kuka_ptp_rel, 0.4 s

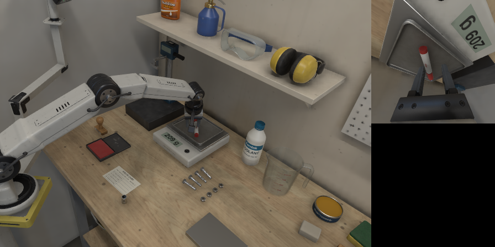R joints -36 62 49 13 58 117, 623 419 109, 5 27 -96, -100 -5 -7, 34. Camera 558 -526 820, 3 80 -60, 100 2 8

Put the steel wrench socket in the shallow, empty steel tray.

PTP_REL {A1 0.78, A2 -15.20, A3 24.78, A4 -3.88, A5 -6.25, A6 -5.31}
GRIP(36.4)
